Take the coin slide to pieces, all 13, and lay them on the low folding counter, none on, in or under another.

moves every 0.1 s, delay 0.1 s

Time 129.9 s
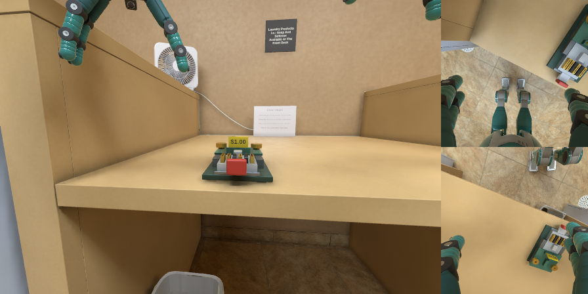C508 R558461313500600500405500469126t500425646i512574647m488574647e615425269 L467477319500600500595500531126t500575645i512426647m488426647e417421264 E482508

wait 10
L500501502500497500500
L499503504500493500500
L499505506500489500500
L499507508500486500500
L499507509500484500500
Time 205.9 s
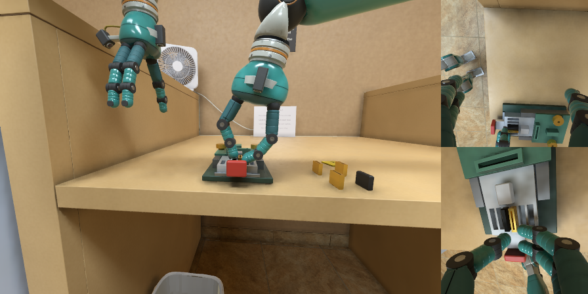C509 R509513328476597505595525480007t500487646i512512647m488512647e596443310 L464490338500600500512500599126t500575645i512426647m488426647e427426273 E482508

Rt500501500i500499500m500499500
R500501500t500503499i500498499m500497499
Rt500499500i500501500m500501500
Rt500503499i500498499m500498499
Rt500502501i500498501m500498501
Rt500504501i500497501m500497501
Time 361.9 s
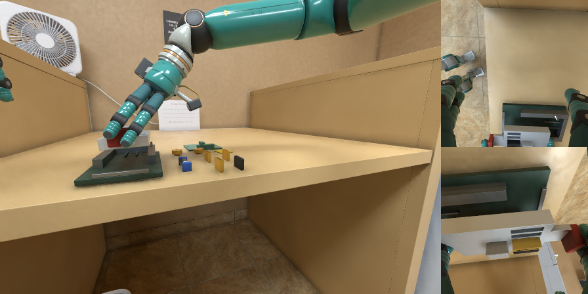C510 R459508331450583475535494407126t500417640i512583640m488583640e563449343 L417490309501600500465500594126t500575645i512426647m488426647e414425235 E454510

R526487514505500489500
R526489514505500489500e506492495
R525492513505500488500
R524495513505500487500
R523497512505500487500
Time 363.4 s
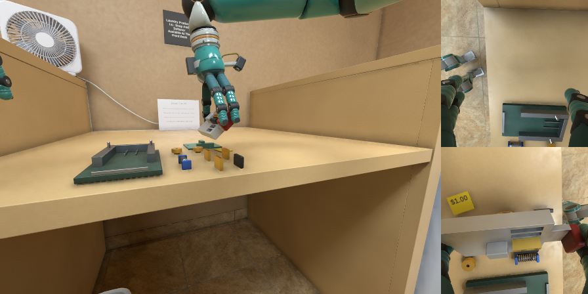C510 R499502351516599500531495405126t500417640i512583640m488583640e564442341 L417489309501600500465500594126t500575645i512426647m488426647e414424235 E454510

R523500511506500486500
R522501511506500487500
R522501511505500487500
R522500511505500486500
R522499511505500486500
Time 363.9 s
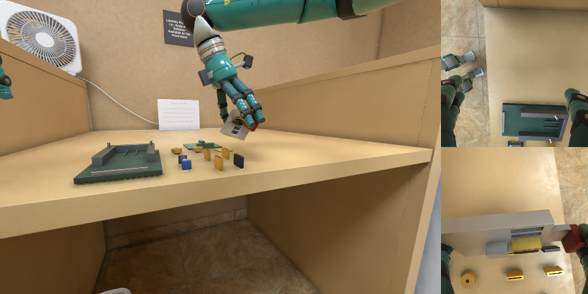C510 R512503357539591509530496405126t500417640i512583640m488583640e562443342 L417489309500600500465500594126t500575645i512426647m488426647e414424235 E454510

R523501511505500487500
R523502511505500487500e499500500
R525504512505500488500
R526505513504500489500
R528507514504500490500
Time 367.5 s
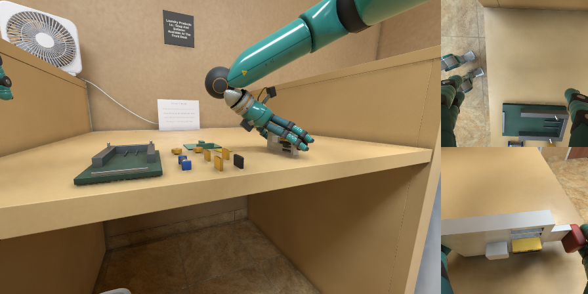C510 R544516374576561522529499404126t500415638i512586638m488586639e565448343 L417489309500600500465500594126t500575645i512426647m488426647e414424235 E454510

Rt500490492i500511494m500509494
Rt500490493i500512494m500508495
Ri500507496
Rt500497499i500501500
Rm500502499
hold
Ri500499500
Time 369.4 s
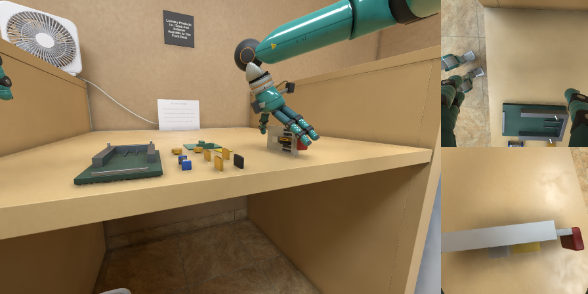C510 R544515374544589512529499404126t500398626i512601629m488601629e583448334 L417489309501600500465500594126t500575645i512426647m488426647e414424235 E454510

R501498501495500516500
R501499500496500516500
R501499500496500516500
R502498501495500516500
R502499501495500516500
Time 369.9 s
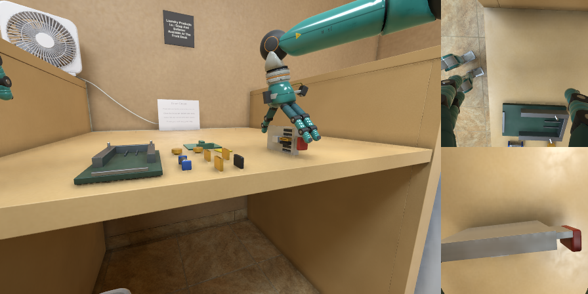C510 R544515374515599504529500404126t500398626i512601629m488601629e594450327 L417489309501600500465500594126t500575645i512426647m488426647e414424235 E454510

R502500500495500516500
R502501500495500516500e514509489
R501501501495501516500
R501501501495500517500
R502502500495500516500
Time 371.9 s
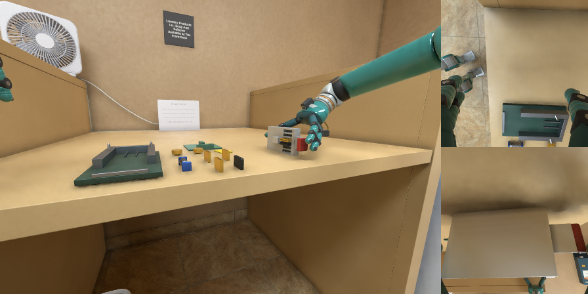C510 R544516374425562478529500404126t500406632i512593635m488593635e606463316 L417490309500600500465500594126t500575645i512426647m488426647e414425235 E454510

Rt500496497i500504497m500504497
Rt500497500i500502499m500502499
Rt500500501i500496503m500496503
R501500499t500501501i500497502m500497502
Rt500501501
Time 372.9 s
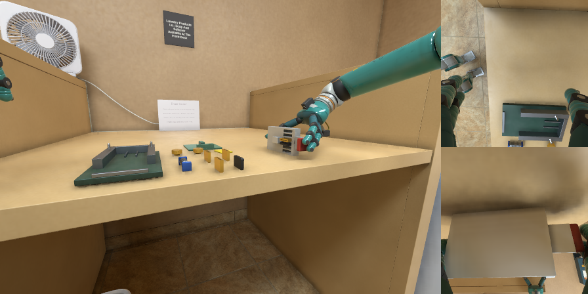C510 R544516374425562478529500404126t500413637i512585639m488585639e606463316 L417490309500600500465500594126t500575645i512426647m488426647e414425235 E454510

Rt500521509i500484506m500483507
Rt500522509i500484506m500482507
Ri500484506
Rm500482507
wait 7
R499499500
R499497500500500499500
R499497500502500496500
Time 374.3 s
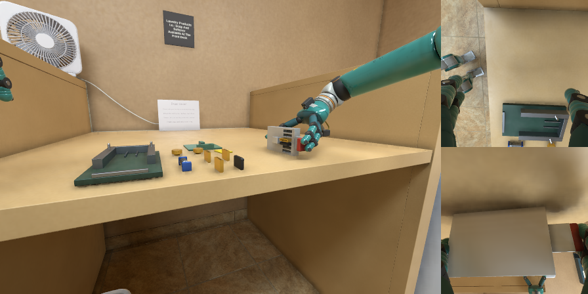C510 R544516374425562478528500404126t500416639i512582641m488583640e606463316 L417490309500600500465500594126t500575645i512426647m488426647e414425235 E454510

R499497500503500492500
R499497500504500489500
R498497500505500488500
R498498499505500487500
R498499499505500485500
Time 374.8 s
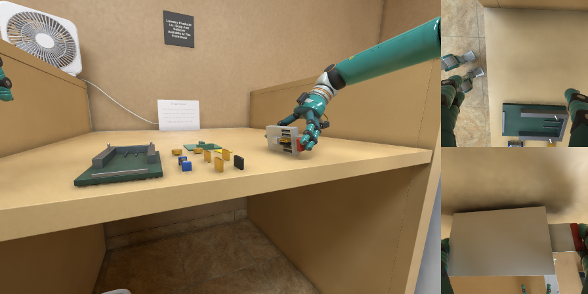C510 R544516374437576483528502404126t500416639i512582641m488583640e607459315 L417490309500600500465500594126t500575645i512426647m488426647e414425235 E454510

R498499499506500485500
R497500499506500485500
R497500499506500485500t500521508i500483507m500481507
R497500499506500485500e496496504
R497501499505500486500
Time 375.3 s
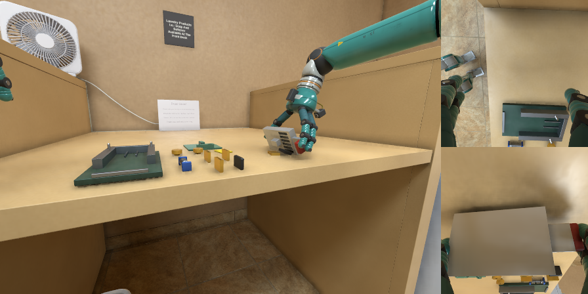C510 R543517373461592491529503404126t500416639i512582641m488583640e606455315 L417490309500600500465500594126t500575645i512426647m488426647e414425235 E454510

R497501499505500487500
R498501499504500488500
R498501499503500490500
R499501499503500492500
R499500499502500494500
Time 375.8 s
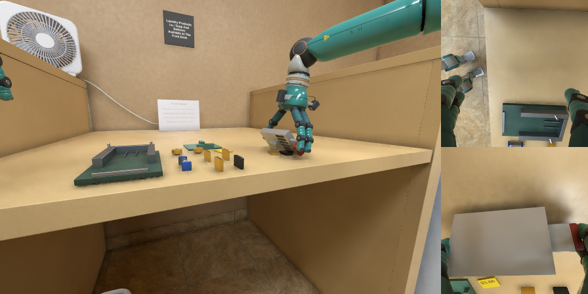C510 R543517373482598499530505405126t500416639i512582641m488583640e603452318 L417489309500600500465500594126t500575645i512426647m488426647e414425235 E454510

R499500499501500496500
hold
R500499500
hold
hold
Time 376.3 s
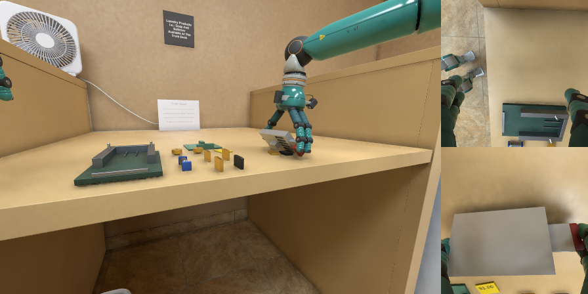C510 R543518373487599501530505405126t500416639i512582641m488583640e602451319 L417490309500600500465500594126t500575645i512426647m488426647e414425235 E454510

R504497501500500499500
R508494502501500497500
R512492504502500495500
R514491505503500493500
R514494505504500490500
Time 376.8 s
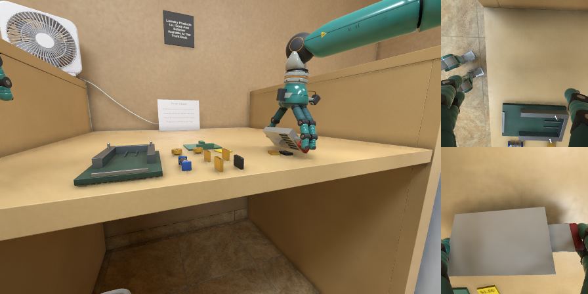C510 R547516374492600502530505405126t500416639i512582641m488583640e602451319 L417490309500600500465500594126t500575645i512426647m488426647e414425235 E454510

R513497505505500488500t500520507m500480507
R513499505505500487500
R514500505505500487500
R513501505505500487500
R513500505505500487500
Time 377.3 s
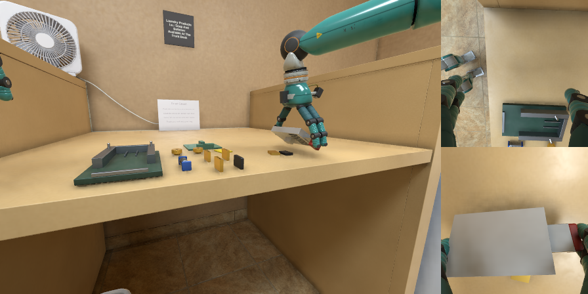C510 R555515377514598511532506405126t500416638i512581641m488582640e601450320 L417490309500600500465500594126t500575645i512426647m488426647e414425235 E454510

R513500505505500487500
R513501505505500487500
R513501505505500486500e495502506
R514502505505500487500
R513503505505500487500
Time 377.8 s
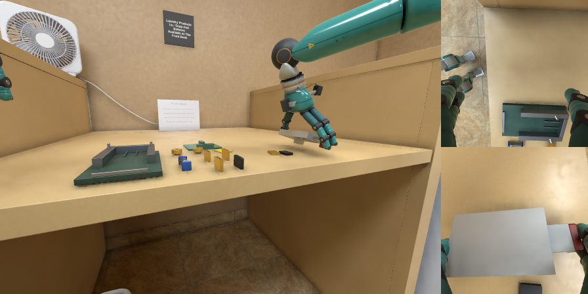C510 R563516381538590519533506406126t500416638i512581641m488582640e598449323 L417490309500600500465500594126t500575645i512426647m488426647e414425235 E454510

R513504504505500487500
R510504503504500489500
R508504502503500491500
R505504502502500495500
R503504501501500498500
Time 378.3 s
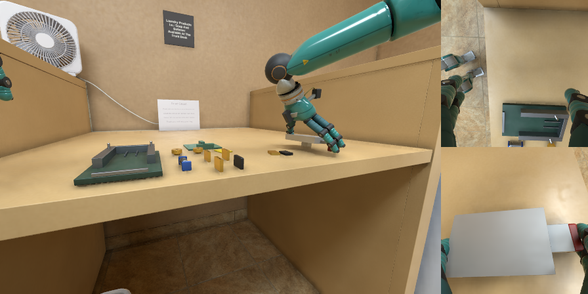C510 R569518383555580525535506406126t500416638i512581641m488582640e595449326 L417489309500600500465500594126t500575645i512426647m488426647e414424235 E454510

hold
R499500499
hold
hold
R500500500
R500501500499500500500
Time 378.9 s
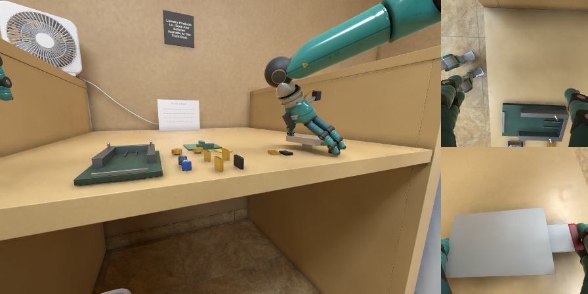C510 R569519383556579526535506406126t500416638i512581641m488582640e594449326 L417489309500600500465500594126t500575645i512426647m488426647e414425235 E454510

R500501500499500499500
R499500500499500499500
hold
hold
hold
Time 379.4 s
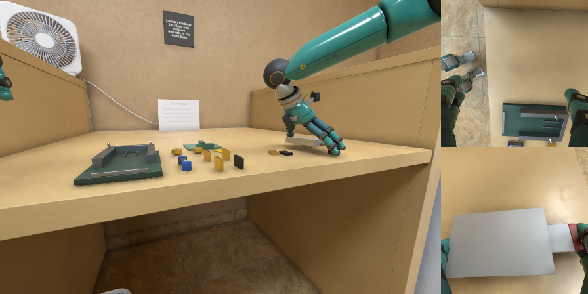C510 R569520383556579524535504406126t500416638i512581641m488582640e593449327 L417489309500600500465500594126t500575645i512426647m488426647e414425235 E454510

Rt500521508i500485505m500480507
hold
Rt500518508i500486505m500482507
Rt500515507i500489505m500484507
R500500500t500511505i500493503m500489505
Rt500504502i500498501m500496502
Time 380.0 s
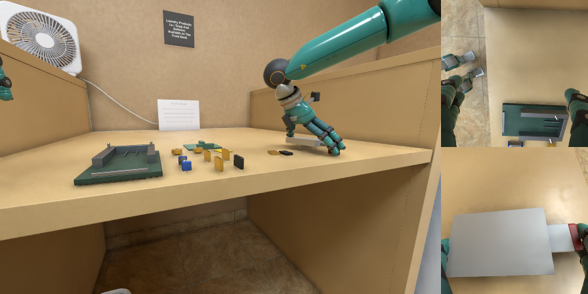C510 R569520383556579524535504406126t500415638i512581641m488582641e593449327 L417489309500600500465500594126t500575645i512426647m488426647e414425235 E454510

R500500499499500500500t500501500i500499500m500499500
Rt500500499i500501499m500501499
R500499500500500500500t500498499i500503498m500503498
Rt500499499
Rt500495496i500507496m500506497
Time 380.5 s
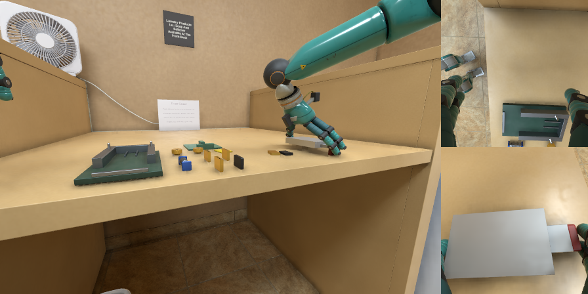C510 R569520383556579524535504406126t500412637i512584640m488585639e593449327 L417489309500600500465500594126t500575645i512426647m488426647e414425235 E454510

Rt500493495i500510494m500509495
Rt500493495i500510494m500509495
Rt500495497
Rt500497498m500503498
Ri500502499
Rm500501499
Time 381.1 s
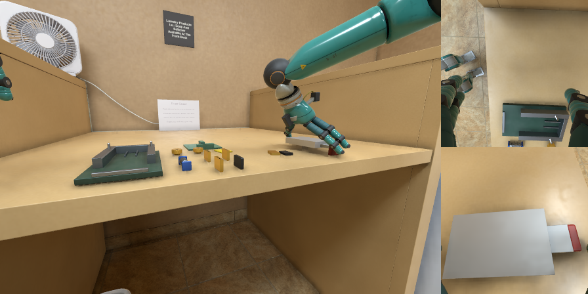C510 R569520383556579524535504406126t500404630i512596633m488596633e593449327 L417490309500600500465500594126t500575645i512426647m488426647e414425235 E454510

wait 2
R498494499t500498499i500502499m500502499
R497487499t500496496i500504497m500505497
R494479498
R492474496t500496496i500504497m500504497
R491473494499500503500
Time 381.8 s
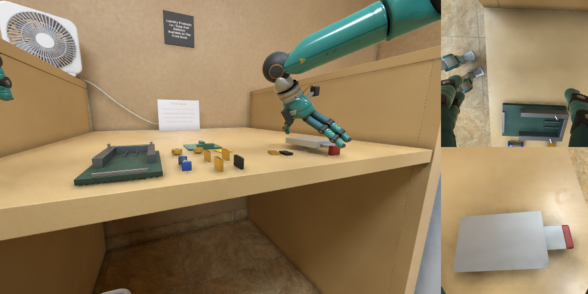C510 R568515382556579524535504406126t500400627i512599631m488600630e594449326 L417489309500600500465500594126t500575645i512426647m488426647e414425235 E454510

R491475493497500506500
R490477492496500509500
R490478490495500511500
R490479489495500512500
R490479489494500512500e507505494
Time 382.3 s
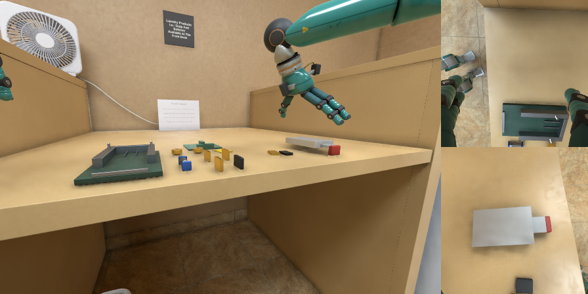C510 R562502378546587520535503406126t500399626i512601629m488601629e597448323 L417489309501600500465500594126t500575645i512426647m488426647e414425235 E454510

R490479489494500512500
R490480489495500512500
R490480489495500512500
R490481488494500512500
R490480489494500512500
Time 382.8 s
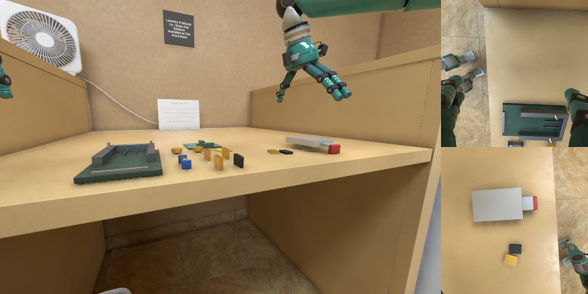C510 R556490372525596511534502406126t500399626i512601629m488601629e600449321 L417489309500600500465500594126t500575645i512426647m488426647e414424235 E454510

R490481490495500512500
R491483491495500511500
R492486492496500509500
R494490494497500506500e501497498
R496493496498500504500
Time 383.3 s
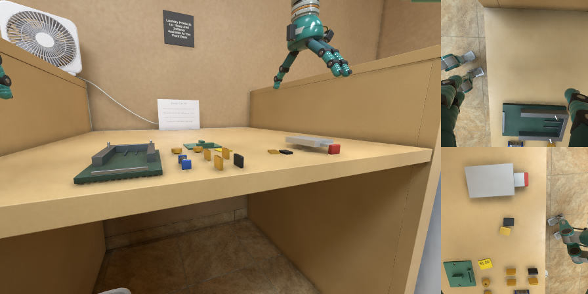C510 R551481366504600502534501406126t500399626i512601629m488601629e601450320 L417489309500600500465500594126t500575645i512426647m488426647e414424235 E454510

hold
hold
R500500500
R500500500500500501500
hold
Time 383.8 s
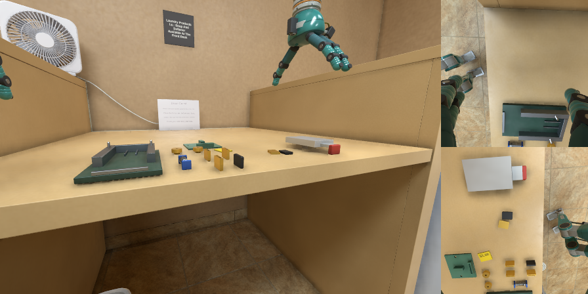C510 R549479365500600500534500406126t500399626i512601629m488601629e601449319 L417489309501600500465500594126t500575645i512426647m488426647e414424235 E454510

hold
hold
hold
hold
hold
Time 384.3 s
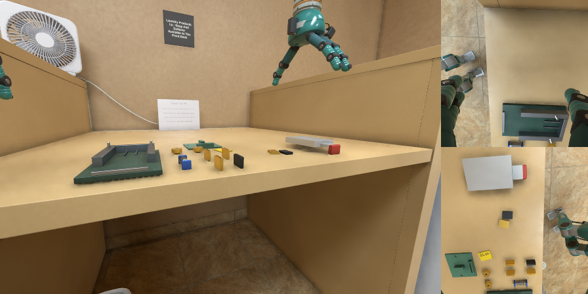C510 R549479365500600500534500406126t500399626i512601629m488601629e601449319 L417489309500600500465500594126t500575645i512426647m488426647e414424235 E454510

hold
hold
hold
hold
hold
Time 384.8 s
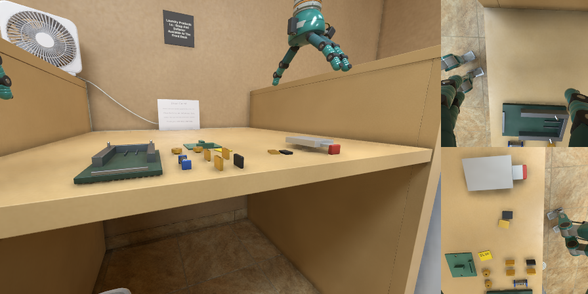C510 R549479365500600500534500406126t500399626i512601629m488601629e601449319 L417489309500600500465500594126t500575645i512426647m488426647e414424235 E454510

done
